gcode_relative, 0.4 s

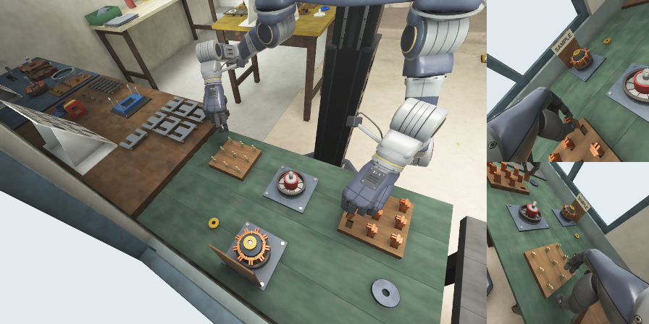R 345 -296 928, 0 0 -100, 87 50 0, 52, tips 15 14 124, 24 81 126, 6 81 125, -10 40 66, -21 39 59. L 471 181 915, 0 0 -100, -96 29 0, 0, tips 15 -36 124, 16 -56 125, 7 -45 63, -10 -43 56, -22 -42 51. Base. Camera 780 165 1441, -46 -45 -77, -53 83 -17

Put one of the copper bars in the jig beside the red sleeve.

T1 G91 G1 X0.0 Y0.0 Z0.0 A0.0 B0.0 C0.0 S51.6
T2 G91 G1 X-5.0 Y-11.6 Z10.2 A0.3 B0.0 C-15.6 S0.1
